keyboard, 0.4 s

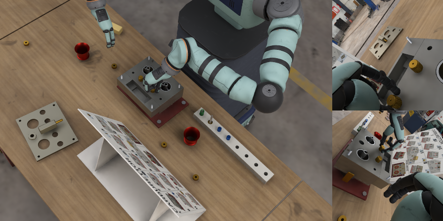R -131 1177 977, 1 100 0, 38 0 -92, 54, tips 13 6 105, 18 73 105, 3 72 105. L 29 1228 802, 0 100 0, 91 0 42, 1, tips 1 -29 104, 24 -49 105, 6 -38 58. Base. Camera 2143, 5 86 50, 100 -6 0

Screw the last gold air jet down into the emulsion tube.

L> z9 thumb 12 3 0 index -11 -3 0
